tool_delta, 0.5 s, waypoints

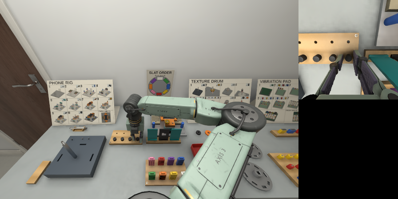R -68 522 347, 0 100 0, 100 0 -1, 28. Base. Head 0 36. Camera 557, 0 59 81, 100 0 0

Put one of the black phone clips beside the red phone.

R500500500500500500481 E500500
